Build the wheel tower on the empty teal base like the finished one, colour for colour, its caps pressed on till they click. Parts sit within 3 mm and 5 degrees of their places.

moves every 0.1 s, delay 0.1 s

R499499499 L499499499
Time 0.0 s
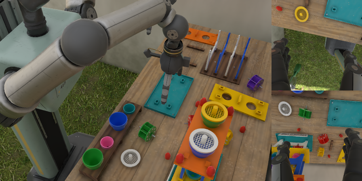C546 R528669419500600499530501595126t500425645i523574647m500574647r477574647e473586368 L518671523500600500470500405126t500576645i523426647m500426647r477426647e450586553

hold
L498500500500499500500
L498501501499497500500
L497502502498496499500
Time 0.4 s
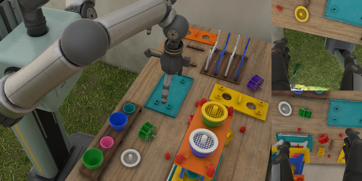C546 R528669418499600499530501595126t500425645i523574647m500574647r477574647e473586368 L518671524499600500471500404126t500576645i523426647m500426647r477426647e450586553

L497503502497494499500
L497505502496493500500
L497507502496491500500
L496509502495490500500e497517513
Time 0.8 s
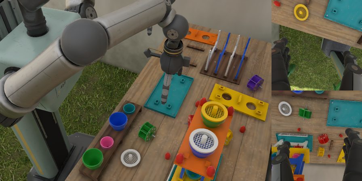C546 R528669418499600499530501595126t500425645i523574647m500574647r477574647e473586368 L518673525500600494481495402126t500576645i523426647m500426647r477426647e448590556

L496510501494489500500e496520514
L496511500493488501500e497521514
L496513498493487502500e498523514
L497515495492487502500e499526514
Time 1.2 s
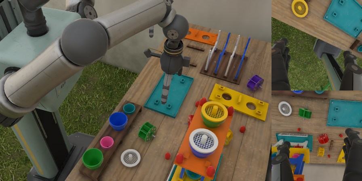C546 R528669418499600499530501595126t500425645i523574647m500574647r477574647e473586368 L516678525501599485499485401126t500576645i523426647m500426647r477426647e446598562

L497516493492487503500e501528514
L498517490492487504500e504529514
L498518487491486504500e505531512
L499519483491486505500e507533511
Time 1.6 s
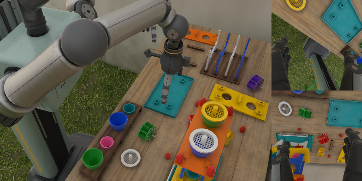C546 R528669418499600499530501595126t500425645i523574647m500574647r477574647e473586368 L516686521501596472520472406126t500576645i523426647m500426647r477426647e446610568

L500518480492488506500e511533510
L500518476492489507500e515533508
L500517474492489508500e517532505
L501515472494490508500e520529503
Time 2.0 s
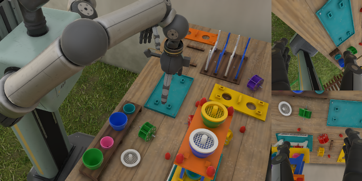C546 R529669418499600499530501595126t500425645i523574647m500574647r477574647e473586368 L516694512498591460540464416126t500576645i523426647m500426647r477426647e450624572

L501513469495491508500e524528500
L501511468496492509500e527524498
L501510468497492509500e527521497
L501508468499493508500e529517494
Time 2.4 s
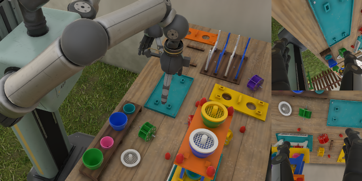C546 R528669418499600499530501595126t500425645i523574647m500574647r477574647e473586368 L517700499492587452556464425126t500576645i523426647m500426647r477426647e459636573

L501506469501494507500e531513492
L500505471502494507500e531509490
L500503473503494507500e531504488
R498499500 L501502476505494506500e530500487
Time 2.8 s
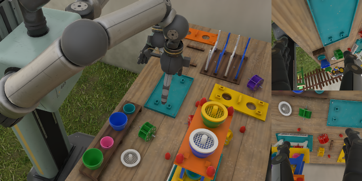C546 R528669418499600499530501595126t500425645i523574647m500574647r477574647e472586368 L518703487487587452566471430126t500576645i523426647m500426647r477426647e472642570

Re502501502 L500502480507494505500e529495486
L501501484508494504500e526491486
L502498487509493503500e525486484
L502498490510493502500e523484484
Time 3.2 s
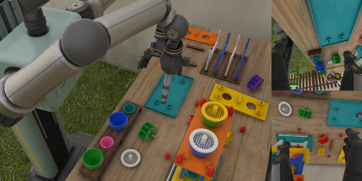C546 R528669419499600499530501595126t500425645i523574647m500574647r477574647e473586368 L519705478483590460575485435126t500576645i523426647m500426647r477426647e485641564

L503499494510493501500e519481486
L505497498510492500500e516480485
L505496501510492499500e513478486
L505496504511492498500e511478488
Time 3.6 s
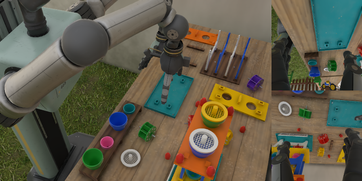C546 R528669419499600499530501595126t500425645i523574647m500574647r477574647e473586368 L522704476485595472582496443126t500576645i523426647m500426647r477426647e493632558

L506495506510492498500e508478489
L507494507509492497500e506478488
L507494508509491497500e504479490
L506493509508492497500e503480489
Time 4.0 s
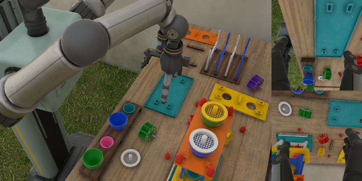C546 R528669419499600499530501595126t500425645i523574647m500574647r477574647e473586368 L524703479490598484588501452126t500576645i523426647m500426647r477426647e497623553

L506493509507492496500e501482491
L505493509507493496500e500484494
L504494508506494497500e501487493
L504494507505495497500e500488494
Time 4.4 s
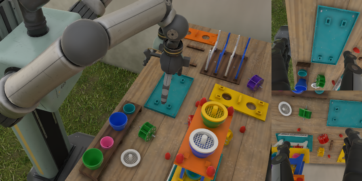C546 R528669419499600499530501595126t500425645i523574647m500574647r477574647e473586368 L528700484497600495593502464126t500576645i523426647m500426647r477426647e497615550

L503495505503496498500e499490495
L501496504502497499500e499492496
L501497503502498499500
L500498501501499499500
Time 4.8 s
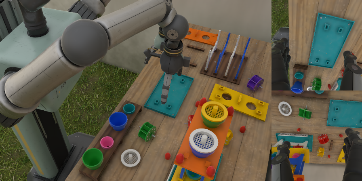C546 R528669419499600499530501595126t500425645i523574647m500574647r477574647e473586368 L529699486499600500595501470126t500576645i523426647m500426647r477426647e496610549

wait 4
L498499499
hold
L498498499
hold
hold
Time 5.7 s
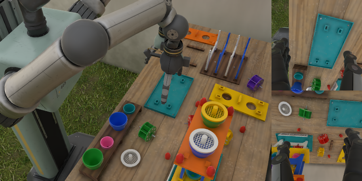C546 R528669419499600499530501595126t500425645i523574647m500574647r477574647e473586368 L529698486499600500595501470126t500576645i523426647m500426647r477426647e496610548

hold
R499498499 L499498499
R499494499e501495501 L499494499e501495499
R498489499e501489501 L499489500e501489499
R498484499e501485501 L498484500e501484499
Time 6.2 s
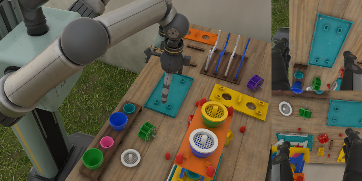C546 R528667418499600499530501595126t500425645i523574647m500574647r477574647e472585368 L529697486499600500595501470126t500576645i523426647m500426647r477426647e496609548

R498479499e501482502 L498479499e501481499
R499474500e500479503 L499474499e500478499
R499474500e499478503 L499474500e500478499
R498478500e500480502 L498477500e501479499
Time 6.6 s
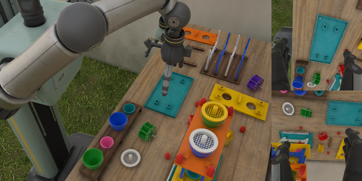C546 R528657419500600499530501595126t500425645i523574647m500574647r477574647e472576369 L529687486500600500595500470126t500576645i523426647m500426647r477426647e496601548

R498480499e501481501 L498479499e502480499
R499480499e501481501 L499479499e502480499
R499479499e501481502 L499479500e501479499
R498478499e501480502 L499478500e501479499
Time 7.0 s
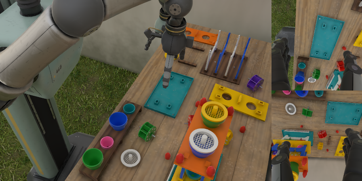C546 R529648418499600499530501595126t500425645i523574647m500574647r477574647e472567369 L529678486499600500595501470126t500576645i523426647m500426647r477426647e496592548

R498478500e501480502 L498478499e501479499
R498479500e501481501 L498479499e502479499
R498480499e502481501 L499480500e501480499
R499479499e501481501 L499479500e501480499
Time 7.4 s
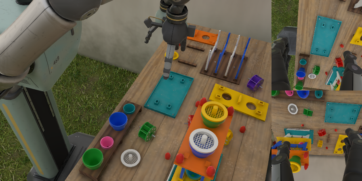C546 R528639419499600499530501595126t500425645i523574647m500574647r477574647e472558369 L529669486500600500595501470126t500576645i523426647m500426647r477426647e496582548

R499479499e501480502 L499479499e501480499
R498479499e501480502 L498478499e501480499
R498478499e501480502 L498478499e501479499
R498478499e501480502 L498478499e501479499
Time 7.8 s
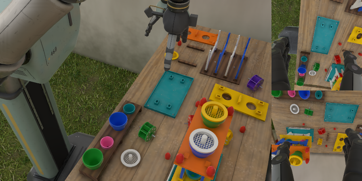C546 R528630418499600499530501595126t500425645i523574647m500574647r477574647e472549369 L529659486499600500595501470126t500576645i523426647m500426647r477426647e496573548

R498480499e501481502 L499479500e501479499
R499481499e502482501 L499480500e501480499
R499482500e503483501 L499482499e502481499
R498487500e503485500 L498487499e503484498
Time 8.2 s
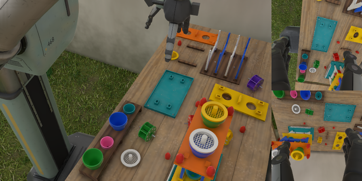C546 R528621418499600499530501595126t500425645i523574647m500574647r477574647e472540369 L529651486499600500595501470126t500576645i523426647m500426647r477426647e496564548

R498494499e502492501 L498493499
Re501499501
hold
hold
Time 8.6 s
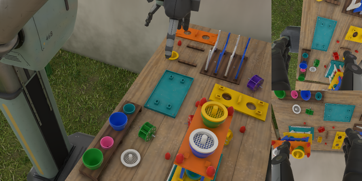C546 R528619418499600499530501595126t500425645i523574647m500574647r477574647e473535368 L529649486499600500595501470126t500576645i523426647m500426647r477426647e496560548

hold
hold
B503506498
B507515495
B513526492
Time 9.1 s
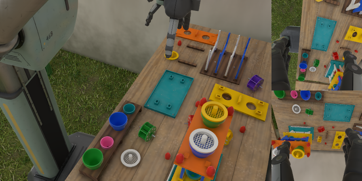C546 R529619419500600500531500595126t500425645i523574647m500574647r477574647e473536369 L530648486500600501595500470126t500576645i523426647m500426647r477426647e497560549

B518535490
B522544487
B525550485
B527553483
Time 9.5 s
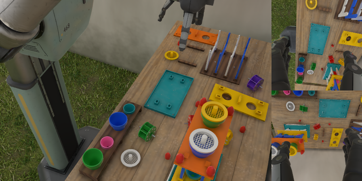C546 R542619428499600499534501594126t500425645i523574647m500574647r477574647e482536379 L545648496499600500594501466126t500576645i523426647m500426647r477426647e512560558

B529555483
B528554483
B526552484
B524549485
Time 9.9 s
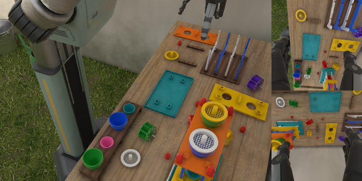C546 R558619439499600499538501592126t500425645i523574647m500574647r477574647e498536394 L565648507499600500593501462126t500576645i523426647m500426647r477426647e537560571

L497498499 B522543487
R497498499 B518534489
B512524492
B507514495
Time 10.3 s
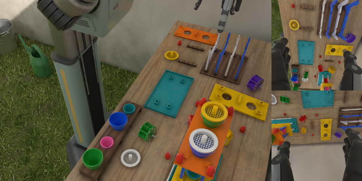C546 R575619449499600499542501591126t500425645i523574647m500574647r477574647e511535404 L584649516499600500591501458126t500576645i523426647m500426647r477426647e557560581

hold
hold
hold
hold
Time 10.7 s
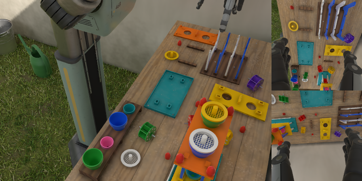C546 R575618449500600499543501590126t500425645i523574647m500574647r477574647e513535406 L585648516500600500591500458126t500576645i523426647m500426647r477426647e561560582

hold
hold
hold
hold
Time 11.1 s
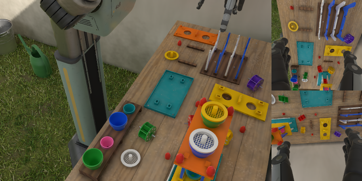C546 R576619450499600499543501590126t500425645i523574647m500574647r477574647e514536407 L586649516499600500591501458126t500576645i523426647m500426647r477426647e561560582

hold
hold
R492499492500495500500t500502500i500498500m500498500r500498500 L506507500t500497500i500503500m500503500r500503500
R484499483500490500500t500506500i500494500m500494500r500494500 L514516501t500494500i500506500m500506500r500506500
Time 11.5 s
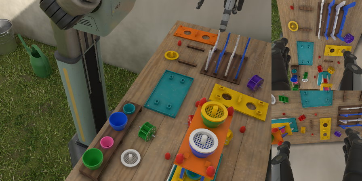C546 R576619449499600499543501590126t500425645i523574647m500574647r477574647e514535407 L585648516500600500591501458126t500576645i523426647m500426647r477426647e561560582

R478499473500485500500t500509500i500491500m500491500r500491500 L520522500500500501500t500491500i500509500m500509500r500509500
R472498467500481500500t500510500i500490500m500490500r500490500 L525527499501500501500t500490500i500510500m500510500r500510500
R468498463500479500500t500509499i500490499m500490499r500490499 L529531499t500490500i500510500m500510500r500510500
R466498461500478500500t500508499i500490499m500490499r500490499e469491467 L531533499500500500500t500492500i500510500m500510500r500510500e518519485
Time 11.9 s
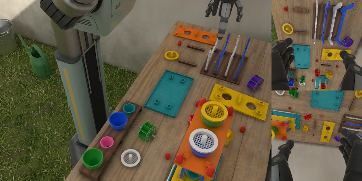C546 R566618437500600499518501598110t500435646i523562647m500562647r477562647e506533395 L596660517498600501591502458110t500565645i523438647m500438647r477438647e566563578

R465497461500476500500t500506500i500490500m500490500r500490500e465491469 L532536500500500501500t500494500i500511500m500511500r500511500e519527486
R466497461500476500500t500506500i500490500m500490500r500490500e465494471 L531537501t500494500i500511500m500511500r500511500e518526483
R466498461500477501500t500507500i500489500m500489500r500489500e465497473 L527539500500500500500t500493500i500511500m500511500r500511500e517526483
R466498461500478501500t500508500i500488500m500488500r500488500e464499475 L523541500500500500500t500492499i500511500m500511500r500511500e515530484
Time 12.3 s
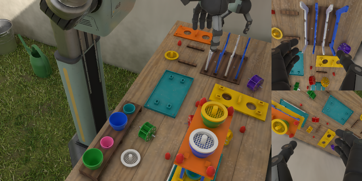C546 R552618419500600500482500598090t500442645i523550647m500550647r477550647e491529379 L610676517496600501591504458089t500557646i523451647m500451647r477451647e574572571

R465498460500477500500t500509500i500488500m500488500r500488500e462501476 L518543499500500501500t500492499i500511500m500511500r500511500e514531484
R466498460499477500500t500509500i500495500m500495500r500495500e462502478 L513542499t500491500i500512500m500512500r500512500e511530485
R466498461499477500500t500510500i500495500m500495500r500495500e463504481 L508539499t500490500i500512500m500512500r500512500e508528488
R467498463500478501500t500510499i500496500m500496500r500496500e464505484 L504534500500500500500t500490500i500512500m500512500r500512500e506523489
